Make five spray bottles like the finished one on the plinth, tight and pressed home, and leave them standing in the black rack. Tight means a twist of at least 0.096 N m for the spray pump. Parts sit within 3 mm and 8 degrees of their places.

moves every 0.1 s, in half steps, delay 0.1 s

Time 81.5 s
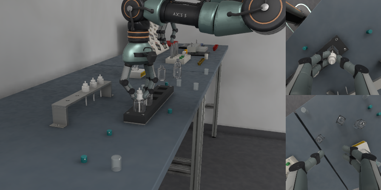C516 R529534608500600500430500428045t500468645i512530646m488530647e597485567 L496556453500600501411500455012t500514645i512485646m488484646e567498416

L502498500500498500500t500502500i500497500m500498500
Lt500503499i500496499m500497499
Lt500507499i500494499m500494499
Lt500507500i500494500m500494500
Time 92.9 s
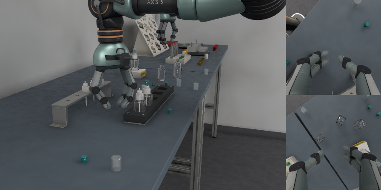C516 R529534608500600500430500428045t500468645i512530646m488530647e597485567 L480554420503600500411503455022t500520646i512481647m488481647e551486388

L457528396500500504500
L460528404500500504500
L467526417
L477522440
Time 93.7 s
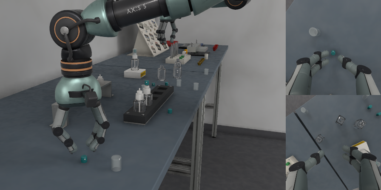C516 R529534608500600500430500428045t500468645i512530646m488530647e597485567 L467565390501600501410501455022t500520646i512481647m488481647e541478383

hold
hold
L502508502
L502518504498500500500
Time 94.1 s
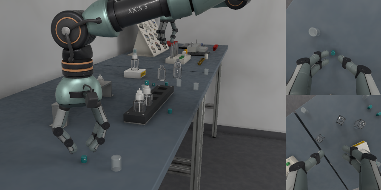C516 R529534608500600500430500428045t500468645i512530646m488530647e597485567 L467565390500600501410500455022t500520646i512481647m488481647e542478383

L502524504
L502522502
L502514502
hold
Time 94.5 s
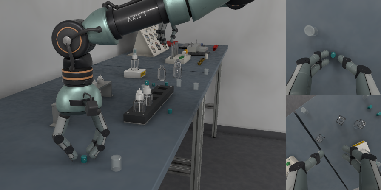C516 R529534608500600500430500428045t500468645i512530646m488530647e597485567 L467570390500600500410500455022t500520646i512481647m488481647e541480387

hold
hold
Lt500494500i500506500m500505500
hold
Lt500494500i500506500m500505500
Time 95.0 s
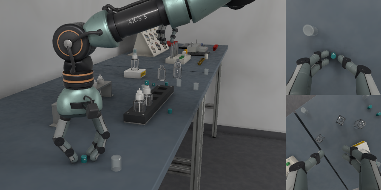C516 R529534608500600500430500428045t500468645i512530646m488530647e597485567 L467571390500600500410500455020t500519646i512482647m488482647e540480387

Lt500494500i500506500m500505500
Lt500494500i500506500m500505500
Lt500499500i500502500m500505500
Lt500500499i500501499m500506500
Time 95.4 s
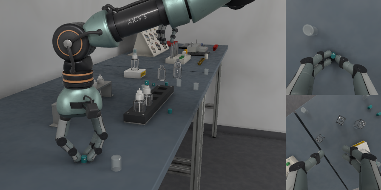C516 R529534608500600500430500428045t500468645i512530646m488530647e597485567 L467571390500600500410500456007t500512646i512487648m488488647e540480387

Lm500506500
Lt500496498i500504498m500501499
Lt500492497i500507498m500502498
Lt500489496i500510497m500504497
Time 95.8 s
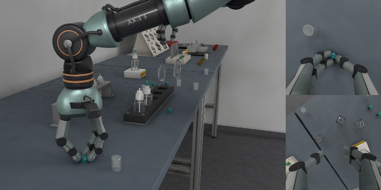C516 R529534608500600500430500428045t500468645i512530646m488530647e597485567 L467571390500600500410500455005t500513646i512487647m488494647e540480387

Lt500489496i500511497
L502492500i500511496
L504484500i500512495
L509472511t500493497i500513495
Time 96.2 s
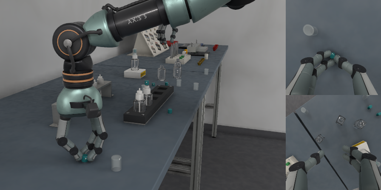C516 R529534608500600500430500428045t500468645i512530646m488530647e597485567 L467570390500600500410500455000t500509645i512486648m488497644e541480387

L517460530
L527450557
L539446584
L547448601
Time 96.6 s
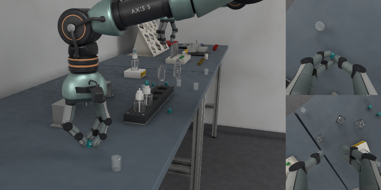C516 R529534608500600500430500428045t500468645i512530646m488530647e597485567 L470563397500600500410500456000t500509645i512487648m488497644e545479382

L551450607
L550454609
L552458609
L551462607
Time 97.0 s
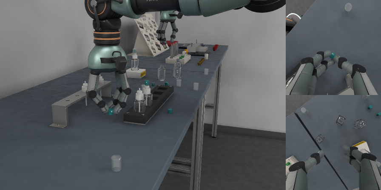C516 R529534608500600500430500428045t500468645i512530646m488530647e597485567 L480552419500600500410499455000t500509645i512487648m488497644e552484385

L550464609i500514494
L550468609
L547476601
L537486582
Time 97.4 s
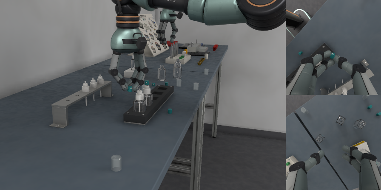C516 R529534608500600500430500428045t500468645i512530646m488530647e597485567 L491545442500600500411500455000t500509645i512487648m488497644e559494402

L525498552
L514506525
L505504507
hold
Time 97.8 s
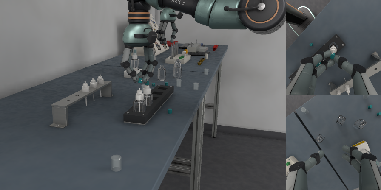C516 R529534608500600500430500428045t500468645i512530646m488530647e597485567 L496544455500600500410500455000t500509645i512487648m488497644e565498417

hold
hold
L500502498500500498500
L496506496499500490500
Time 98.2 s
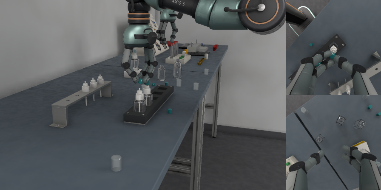C516 R529534608500600500430500428045t500468645i512530646m488530647e597485567 L496544455500600500410500455000t500509645i512487648m488497644e565498417

L494506495499500488500
L496508496
L500510498500500498500
L504510498
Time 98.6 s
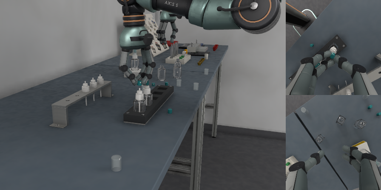C516 R529534608500600500430500428045t500468645i512530646m488530647e597485567 L495546454506600499411505455000t500509645i512487648m488497644e562498418

L504508500
L502510498
L500508498
hold
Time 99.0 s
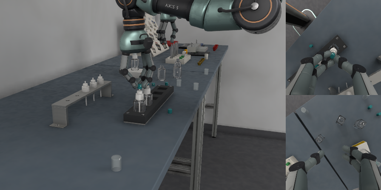C516 R529534608500600500430500428045t500468645i512530646m488530647e597485567 L496548454507600499411506455000t500509645i512487648m488497644e562498418

hold
hold
L502504500i500515493m500501499
L502510500t500496499i500512495m500499501
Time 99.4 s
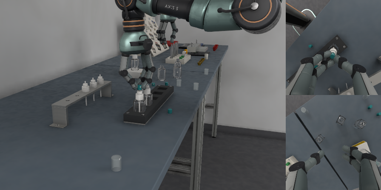C516 R529534608500600500430500428045t500468645i512530646m488530647e597485567 L495549454507600499411506455000t500509645i512487647m488497644e562498418

hold
Lt500495498m500499500
L502500498t500493497i500513495m500501499
L502496498t500492497m500502499
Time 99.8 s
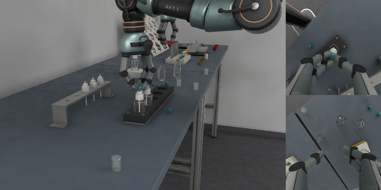C516 R529534608500600500430500428045t500468645i512530646m488530647e597485567 L495549455506600499411505455001t500510645i512488647m488497644e562498418

L502492498t500490496i500514494m500503499
L502488498t500492497i500514495m500501500
Lt500496498i500511496m500498501
Li500510496m500497501
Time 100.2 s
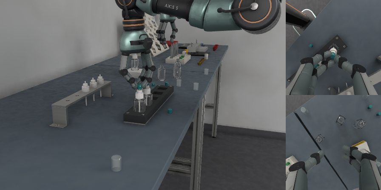C516 R529534608500600500430500428045t500468645i512530646m488530647e597485567 L495548454506600499411505455000t500510646i512488647m488498644e562498418

hold
hold
L500504498t500496498i500507497
L500508498t500499500i500502500
L502506498t500501500i500499500
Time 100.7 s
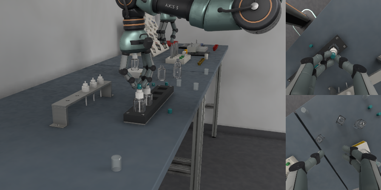C516 R529534608500600500430500428045t500468645i512530646m488530647e597485567 L496548454507600499411506455002t500511646i512488647m488496645e562498418

Lt500502500i500498500m500498500
Lt500504500i500497500m500497500
Lt500504500i500496500m500495500
Lt500507500i500493500m500489501
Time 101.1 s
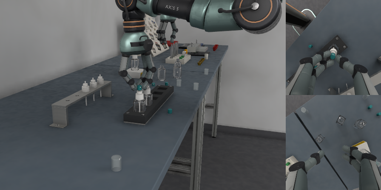C516 R529534608500600500430500428045t500468645i512530646m488530647e597485567 L496549454506600499411505455006t500513646i512486647m488494645e562498418

Lm500489502
Li500498500
Lm500495501
Lt500502499i500499499m500495500
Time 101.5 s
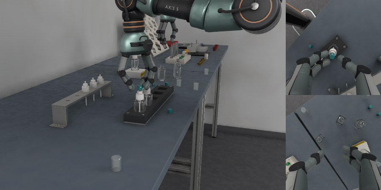C516 R529534608500600500430500428045t500468645i512530646m488530647e597485567 L496549454507600499411506455021t500520646i512480647m488484646e562498418

L502490500
L500480498t500502500
L499468490
L498462474
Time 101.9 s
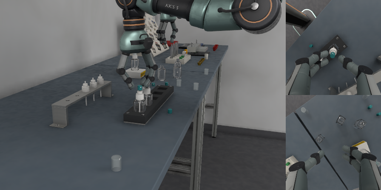C516 R529534608500600500430500428045t500468645i512530646m488530647e597485567 L495547454506600499411505455025t500522645i512479646m488479646e562498418

L493476441500500502500
L490494409
L488508388502500502500
L484514382
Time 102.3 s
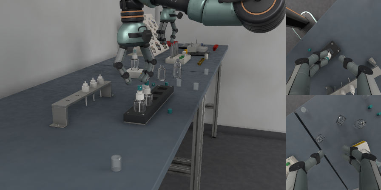C516 R529534608500600500430500428045t500468645i512530646m488530647e597485567 L494543443506600499411504455026t500522646i512479646m488479646e559494404

L484520382502500504500
L486522388
L486526388500500504500
L486526388
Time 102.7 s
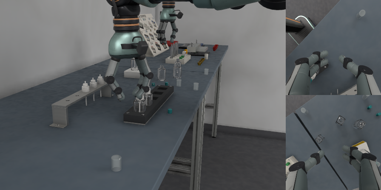C516 R529534608500600500430500428045t500468645i512530646m488530647e597485567 L490547419503600500410503456026t500522646i512479646m488479646e556480377

L488528388500500504500
L488532388
L487536396502500504500
L490534411
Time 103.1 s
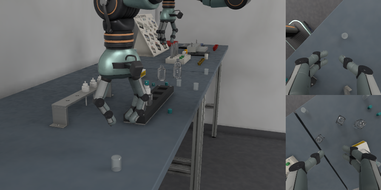C516 R529534608500600500430500428045t500468645i512530646m488530647e597485567 L487554395501600500410501455026t500522646i512479646m488479646e554465364

L494530437
L497522468
L501512490
L504502496498500502500
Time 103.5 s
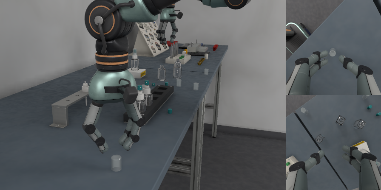C516 R529534608500600500430500428045t500468645i512530646m488530647e597485567 L485561381500600501411501455026t500522646i512479646m488479646e553464364

hold
hold
hold
hold
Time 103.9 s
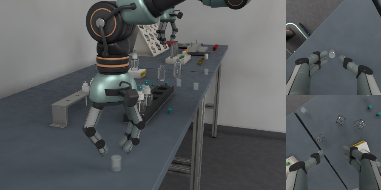C516 R529534608500600500430500428045t500468645i512530646m488530647e597485567 L485561380500600500411500455026t500522646i512479646m488479646e553465364

L502498502
hold
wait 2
L504502502
L504510504
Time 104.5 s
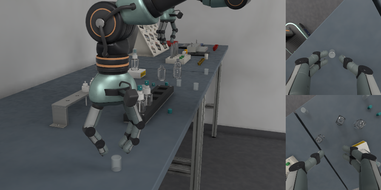C516 R529534608500600500430500428045t500468645i512530646m488530647e597485567 L485561381500600500411500455026t500522646i512479646m488479646e553465364

L504522502
L502530502
L502526502
L502516500
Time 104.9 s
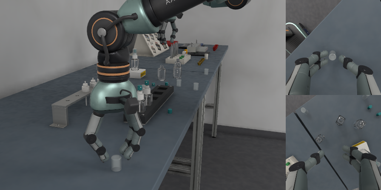C516 R529534608500600500430500428045t500468645i512530646m488530647e597485567 L485566381500600500410500455026t500522646i512479646m488479646e554469367

L504508498
L502500500
hold
hold
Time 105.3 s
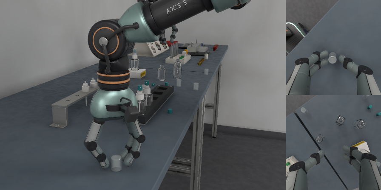C516 R529534608500600500430500428045t500468645i512530646m488530647e597485567 L485569381500600500410500455026t500522646i512479646m488479646e554472369

Lt500496500i500503500m500503500
Lt500495500i500504500m500504500
Lt500495500i500504500
Lt500495500i500504500m500504500
Lt500495500i500504500m500504500
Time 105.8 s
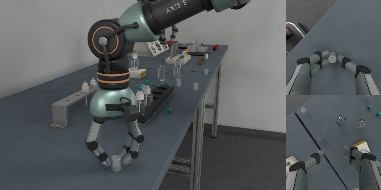C516 R529534608500600500430500428045t500468645i512530646m488530647e597485567 L485568381500600500411500455018t500518646i512482646m488482646e554472369

Lt500495500i500504500m500504500
Lt500499500i500504500m500504500
Lt500497498i500502499m500502499
Lt500491496i500506498m500506498
Lt500485493i500509496m500509496
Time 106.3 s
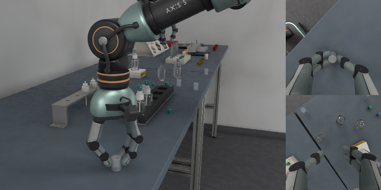C516 R529534608500600500430500428045t500468645i512530646m488530647e597485567 L485568381500600500411500455013t500515646i512485647m488485647e554471369

Lt500485493i500510496m500510496
L502490500t500486494i500511496m500511496
L504478504
L506462523
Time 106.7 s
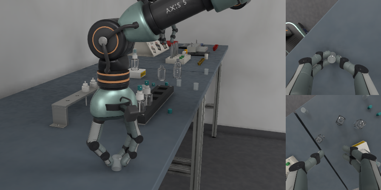C516 R529534608500600500430500428045t500468645i512530646m488530647e597485567 L485567381500600500411500455010t500512644i512486646m488486646e554470368

L512450547
L515446580
L519446604
L522446618
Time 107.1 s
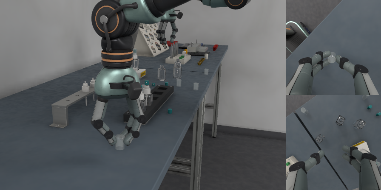C516 R529534608500600500430500428045t500468645i512530646m488530647e597485567 L487559391499600500410499455010t500512645i512486646m488486646e555467365

L522450618
L519454620
L519456622
L521458624
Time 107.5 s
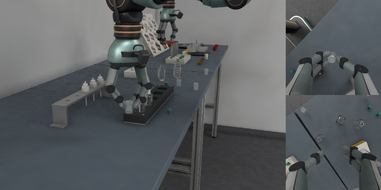C516 R529534608500600500430500428045t500468645i512530646m488530647e597485567 L491549416499600500410499455010t500512645i512486646m488486646e557477374

L521462620
L522470614
L521478606
L513492575
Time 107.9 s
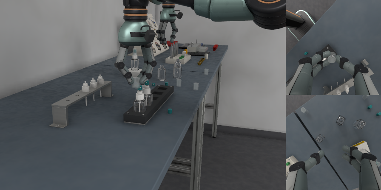C516 R529534608500600500430500428045t500468645i512530646m488530647e597485567 L495541442499600500411500455010t500512645i512486646m488486646e562494399

L508502543
L505506516
hold
hold
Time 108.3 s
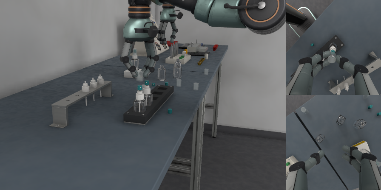C516 R529534608500600500430500428045t500468645i512530646m488530647e597485567 L496540454500600500411500455010t500512645i512486646m488486646e565498415

Lt500488495i500512495m500511496
hold
hold
hold
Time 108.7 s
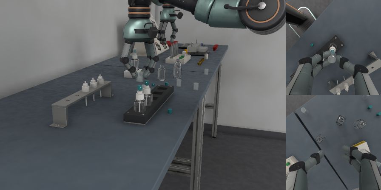C516 R529534608500600500430500428045t500468645i512530646m488530647e597485567 L496541453500600500411500455010t500513645i512486646m488486646e565498415

L502500498
hold
hold
hold
L500500498
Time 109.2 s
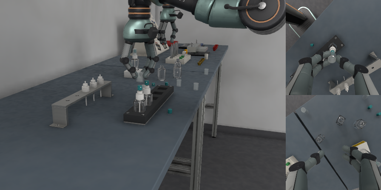C516 R529534608500600500430500428045t500468645i512530646m488530647e597485567 L496541453500600500411500455010t500513645i512486646m488486646e565498415

L500504498
L500508498
L502510498
L502510498
